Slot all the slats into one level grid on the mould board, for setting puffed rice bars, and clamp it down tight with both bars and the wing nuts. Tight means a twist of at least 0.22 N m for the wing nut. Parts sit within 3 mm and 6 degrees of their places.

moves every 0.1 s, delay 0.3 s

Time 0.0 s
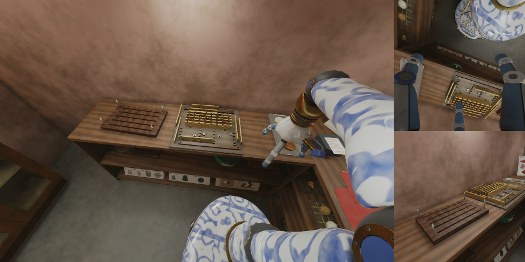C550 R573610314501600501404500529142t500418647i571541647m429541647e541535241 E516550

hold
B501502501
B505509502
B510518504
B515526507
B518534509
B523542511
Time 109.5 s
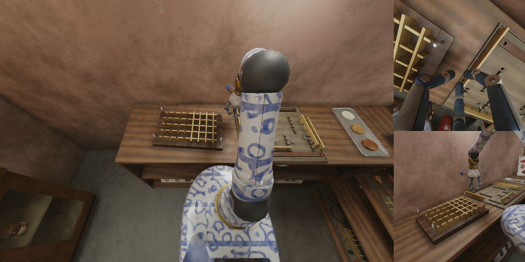C558 R560658376499600499600501497020t500482646i516509646m484509646e538550312 E500557

R506516501
R501508500
R500502500
hold
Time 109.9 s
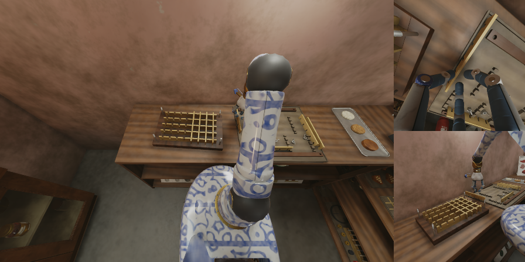C558 R568666377499600499600501498020t500482646i516509646m484509646e542555317 E500557

hold
R501508501
R502516501
R502519500
R501515500
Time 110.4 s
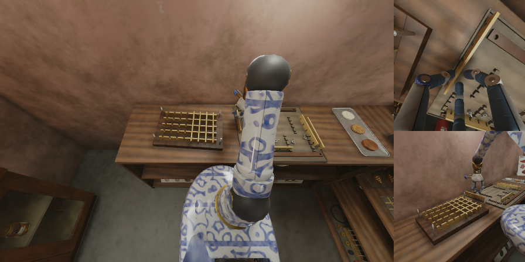C558 R568667377499600499600501498020t500482646i516509646m484509646e543556318 E500557

R501509499
hold
R500500500
hold
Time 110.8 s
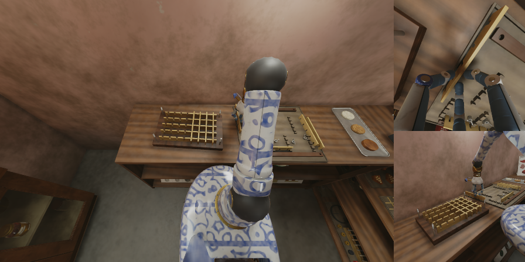C558 R568674377499600499600501498020t500482646i516509646m484509646e543559320 E500557

Rt500502500i498499500m502499500
Rt500505500i496497500m504498500
hold
Rt500505500i496497500m504498500
Rt500505500i496497500m504498500
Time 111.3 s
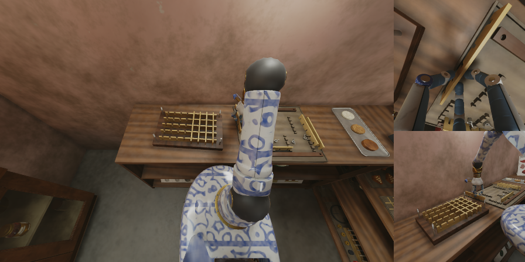C558 R568675377499600499600501498019t500483646i515509646m485509646e543559320 E500557

Rt500499500i498499500m504498500
Rt500499500i500500499m504497500
Rm504497500
Ri501500500m504497500
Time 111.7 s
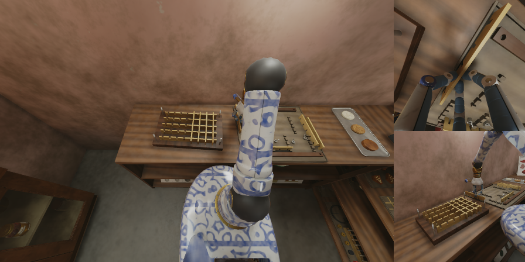C558 R568675377499600499600501498010t500488647i511507647m489507647e543559320 E500557

Rm505496499
R500499500t500508496i492495496m509494494
R500493500t500521488i476486483m523485480
R500484500t500532478i466480468m533479465
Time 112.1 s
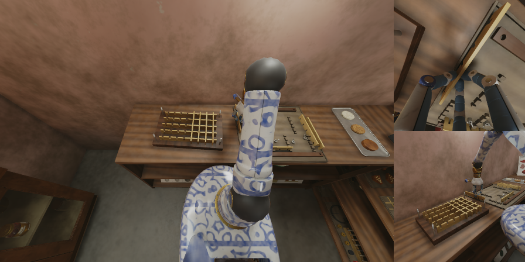C558 R568675377499600499600501498009t500486647i511507646m493505648e543559320 E500557

R500473500t500533475i466480464m533478462
R497464500t500532476i467481465m534478462
R486456497i467480466
R473454494t500531477m533478462
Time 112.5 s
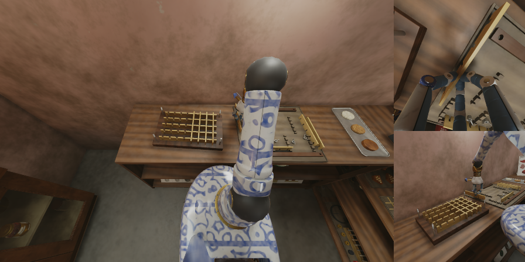C558 R568670377499600499600501498000t500488646i507504644m497504645e543556318 E500557

R457465489
R444479486499501500500
R437491484499502500500
R435497483
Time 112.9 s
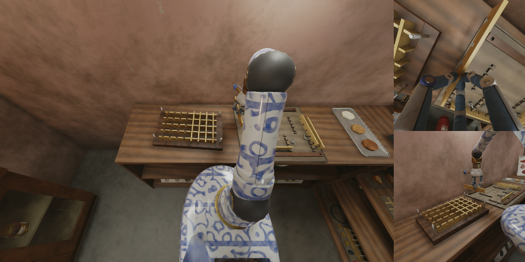C558 R561652376500600500600500498000t500489645i507504644m497505645e537547307 E500557

R437500483500501500500
R435500484500502500500
R436500485
R435501485499501501500
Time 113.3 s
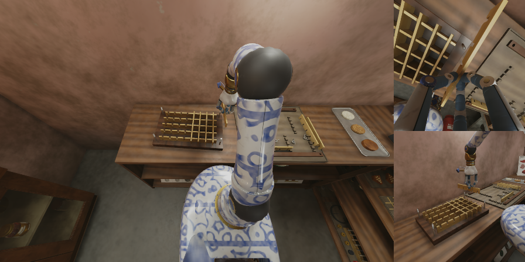C558 R534649369500600500600500496000t500489645i507504644m497505645e527543299 E500557

R437503485500501501500
R441506485500501501500
R453510487500501501500
R463514490
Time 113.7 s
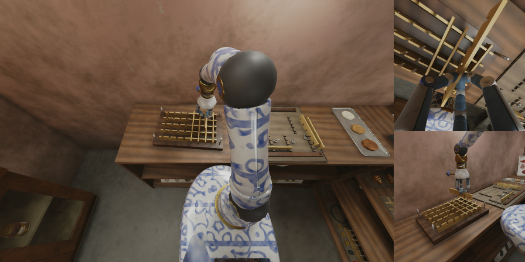C558 R507649363500600499600500494000t500489645i507504644m497505645e518543295 E500557

R477516494
R489515497
R497509499
R500503500500501500500
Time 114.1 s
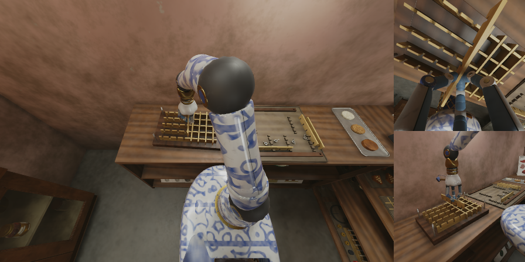C558 R488654358500600499600500492000t500489645i507504644m497505645e511545296 E500557

hold
hold
R500503500502503500500
R499506499503507500500
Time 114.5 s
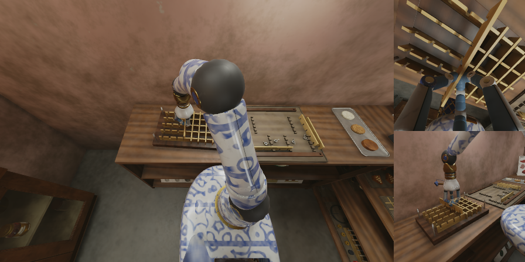C558 R487658358500600499600500491000t500489645i507504644m497505645e510546297 E500557

R500508499
R500508500501502500500
R500508500
R500508500
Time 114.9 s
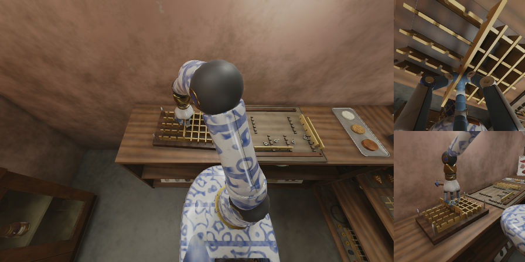C558 R487659358500600502599500486000t500489645i507504644m497505645e509547296 E500557

R500509500
R500509500
R500507500
R501506500
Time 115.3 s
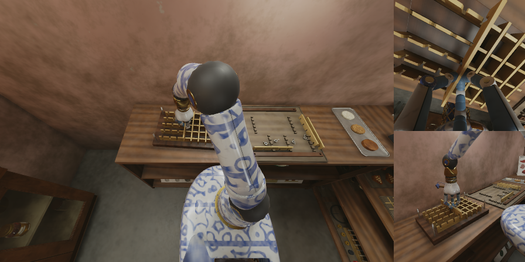C558 R487663358500600502599500485000t500489645i507504644m497505645e508548298 E500557

R501507500
R500507500
R500505500
R500503500
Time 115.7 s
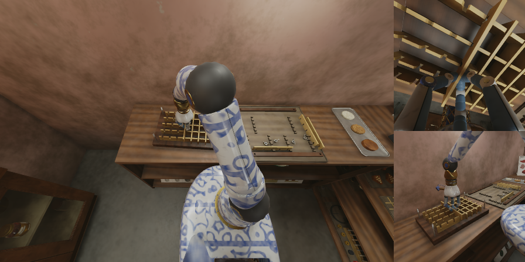C558 R487666358500600502599500485000t500489645i507504644m497505645e507549299 E500557

hold
hold
hold
Rt500517490i481489485m519487484
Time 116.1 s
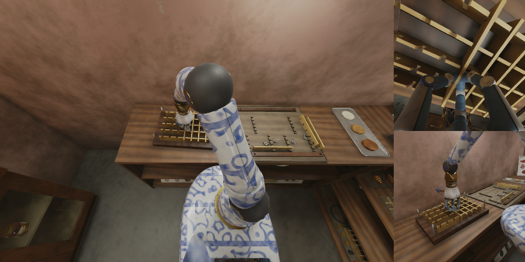C558 R486668358500600502599500485000t500489645i507504644m497505645e507550300 E500557

Rt500501500i499500500m501500500
R500499500t500499500i501500500m499500500
Rt500499500i501500500m499500500
R500498500t500499499i501500499m499500499
R501496500t500498499i501501499m498501499
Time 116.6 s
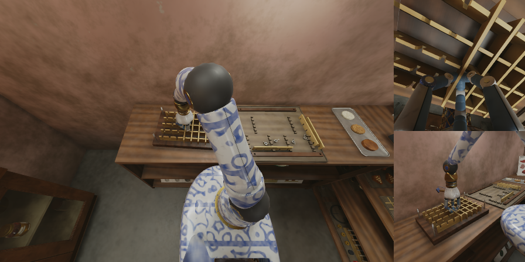C558 R486668358500600502599500485003t500488646i508505645m496506646e507550300 E500557

R500490499t500495499i504502500m491504500
R501484499t500494500i505502501m489504501
R507476498500502500500t500497501i505502502m491502501
R517472496500505500500t500500501
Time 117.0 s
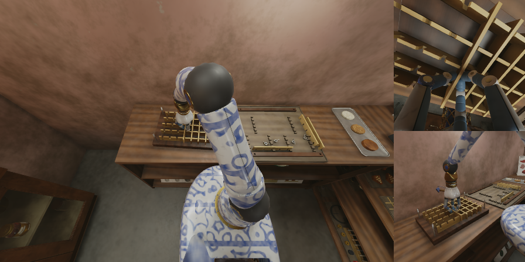C558 R487667358500600502599500485008t500485646i510506644m494507645e507549299 E500557

R535479491500512500500i502501501m498500501
R550489488499519500500
R560496485499522501500
R562499484499523501500
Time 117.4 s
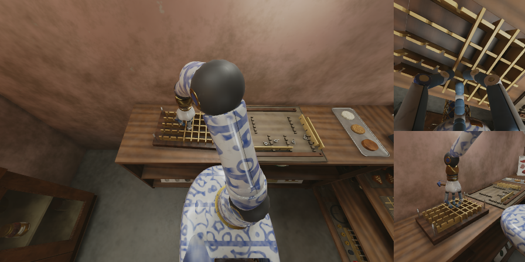C558 R491657357500600503598501480020t500481646i515508646m484509646e513543293 E500557

R563500484499523500500
R564500485499523499500
R565500485499523499500
R565500485499523500500
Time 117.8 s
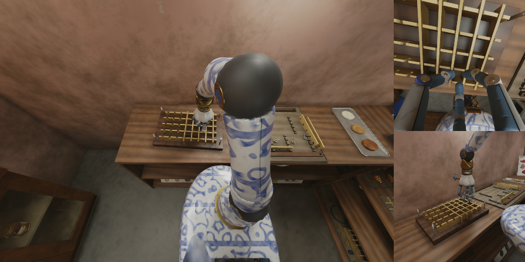C558 R516655350499600502587502450021t500482646i515509646m484510647e524538287 E500557

R565500484499523500500
R565501484499523500500
R564501484499523499500
R565500485499524499500
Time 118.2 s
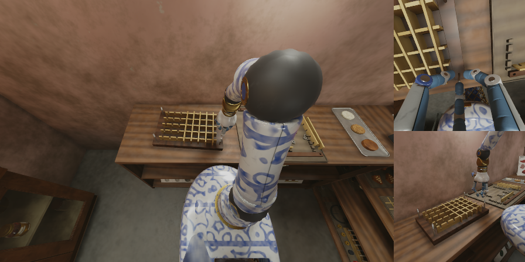C558 R543655343498600502565502424021t500482646i515509646m484510647e532536284 E500557

R565500485499523499500
R566502484499522499500
R562505485499521499500
R556509487499520499500
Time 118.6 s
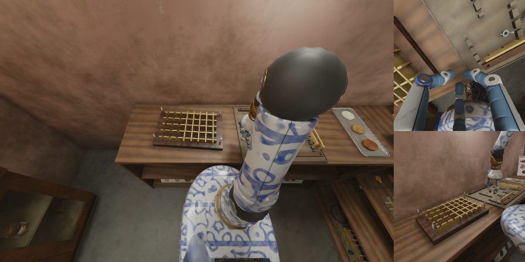C558 R570655336498600502536502407021t500482646i515509646m484510647e539537287 E500557

R545517490499517499500e521513525
R532522493500512499500
R518522496500507499500
R507518499
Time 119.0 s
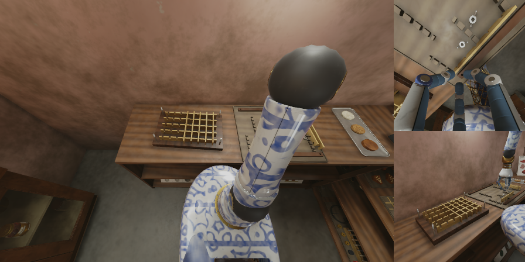C558 R594658329498600501507501400021t500482646i515509646m484510647e547541297 E500557

R501510500
hold
hold
hold
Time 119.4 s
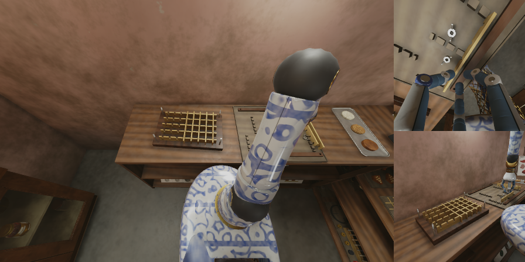C558 R601667328499600500498500400021t500482646i515509646m484510647e551545303 E500557

R500508500
R500517501
R501519501
R501515501
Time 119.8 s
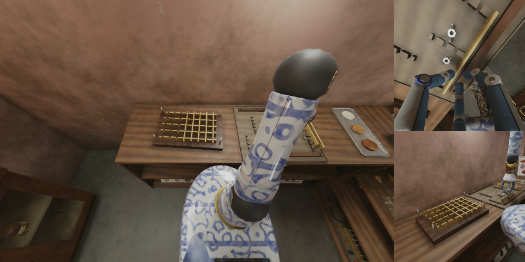C558 R601667328499600500498500400021t500482646i515509646m484510647e552546303 E500557

R500508500
hold
hold
R500500500
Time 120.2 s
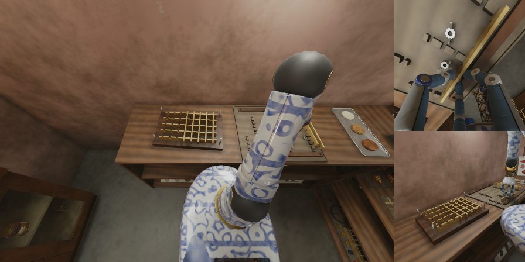C558 R601675328499600500498500400021t500482646i515509646m484510647e554549307 E500557

Rt500502500i498499500m503498500
Rt500504500i496498500m504497500
Rt500504500m505497500
Rt500504500i496498500m505497499
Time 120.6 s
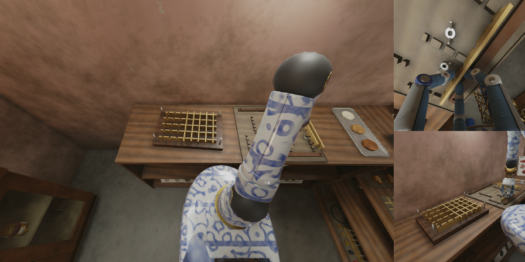C558 R601675328499600500498500400020t500482646i515509646m484509647e554549307 E500557

Rt500504500i496498500m505497499
Rt500504500i496498500m505497500
Rt500499500i496497500m499500500
Ri496497500m499500500
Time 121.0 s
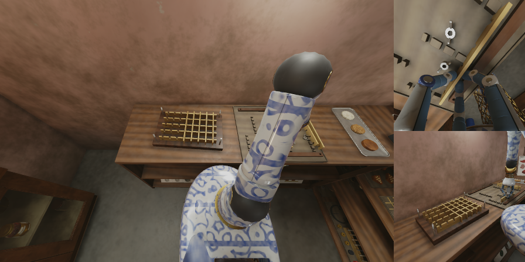C558 R601675328499600500498500400010t500486647i511507647m489506646e554549307 E500557

Ri495496499
Rt500501499i497497499m501499499
R500499500t500515493i484490489m517490490
R500493500t500527484i471482473m530482475
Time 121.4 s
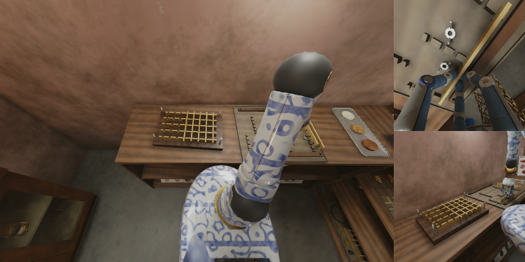C558 R601675328499600500498500400008t500485647i507505647m490506647e554549307 E500557

R500484500t500534476i464478460m536479463
R499473500t500532476
R497463501500499500500
R486456504500496500500t500531477
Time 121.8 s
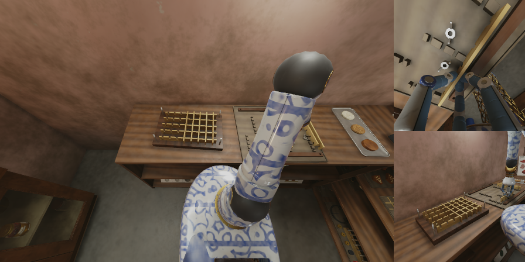C558 R601672328499600500498500400000t500488646i504504645m494504644e553547305 E500557

R472454507500493500500
R455465511499485500500
R443480514499478500500
R436492515499476500500
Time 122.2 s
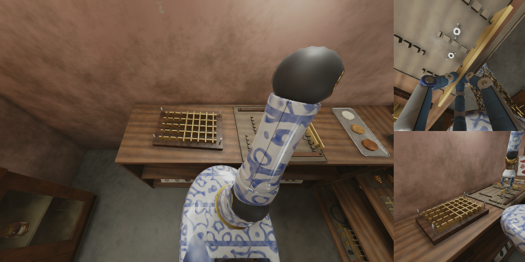C558 R595655330500600501504501400000t500489645i504505645m495505644e545539293 E500557

R433497515499476501500
R434500514499477501500
R434501515500477501500
R434501515500477501500
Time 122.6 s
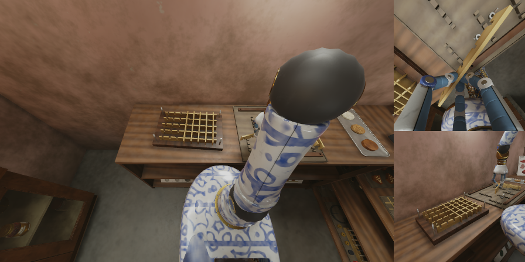C557 R570649336500600500535500406000t500489645i504505645m495505644e538535282 E500557

R434500515500477501500
R433500516500478501500
R433500516500478501500
R433501515500477501500
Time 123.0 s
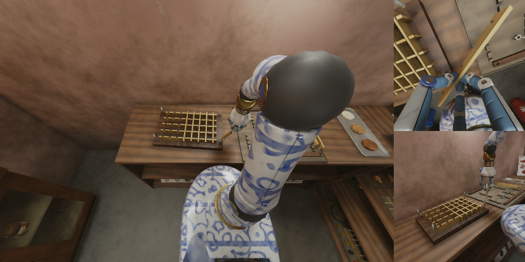C558 R543649343500600500564500423000t500489645i504505645m495505644e532535281 E500557

R433500515500477502500
R433500515500477502500
R432501515500478501500
R434503515500479501500
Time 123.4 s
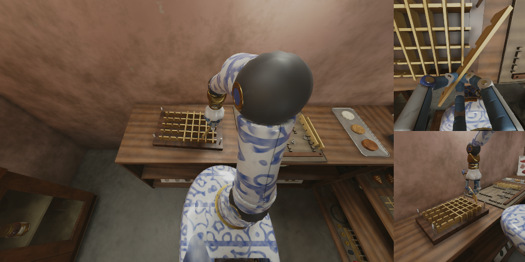C558 R515649350500600499585499448000t500489645i504505645m495505644e524537285 E500557

R439506514500481501500
R449512512501482501500
R461516509501484501500
R476517505500490501500
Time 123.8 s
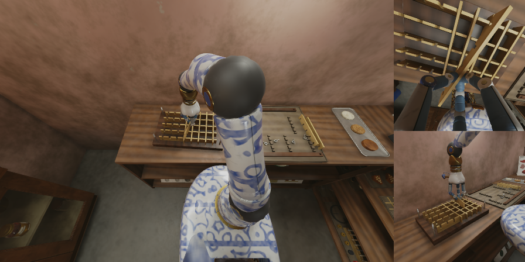C558 R488650356500600499597499476000t500489645i504505645m495505644e513543293 E500557

R488516503500496501500
R496510501
hold
hold
